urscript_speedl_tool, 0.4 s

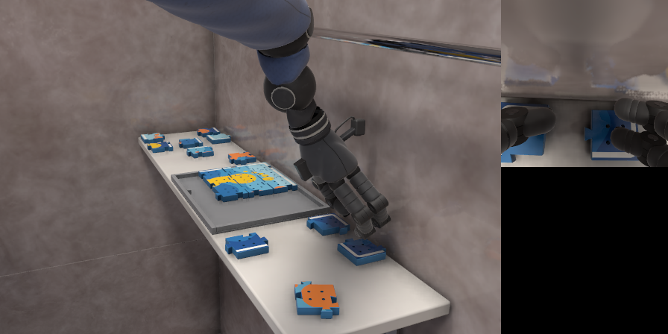R 179 358 762, 46 88 14, 36 -4 -93, 52, tips 0 -38 162, 15 37 163, -15 36 164. Base. Camera 403, 0 33 94, 100 0 0

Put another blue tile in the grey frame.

speedl(in_tool([0.001, 0.002, 0.002, 0.00, 0.00, 0.00]), a=5)
rq_move(167)
set_thumb([0.000, 0.000, 0.000])
set_index([0.000, 0.000, 0.000])
set_middle([0.000, 0.000, 0.000])
set_base([0.000, 0.000, 0.000])
